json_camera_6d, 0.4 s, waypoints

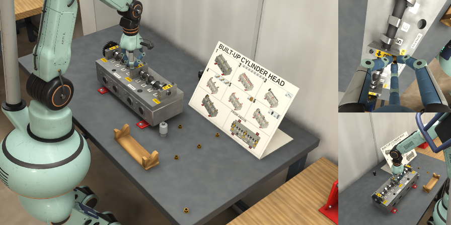R -149 -195 1812, -1 78 63, -86 31 -39, 9, tips 0 -13 145, 11 6 146, -10 5 146. Base. Camera 1988, 1 -78 -62
{"arm": {"position": [-0.149, -0.195, 1.812], "rotation": [0.502, 0.549, -0.668, -0.865, 0.312, -0.393], "gripper": 0.009, "thumb": [0.000, -0.013, 0.145], "index": [0.011, 0.006, 0.146], "middle": [-0.010, 0.005, 0.146]}, "base": [0.000, 0.000, 0.000]}

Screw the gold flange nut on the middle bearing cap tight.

{"arm": {"position": [-0.149, -0.195, 1.812], "rotation": [-0.007, 0.629, -0.777, -1.000, -0.007, 0.003], "gripper": 0.000, "thumb": [0.000, -0.009, 0.143], "index": [0.003, 0.002, 0.141], "middle": [-0.001, 0.001, 0.141]}, "base": [0.000, 0.000, 0.000]}
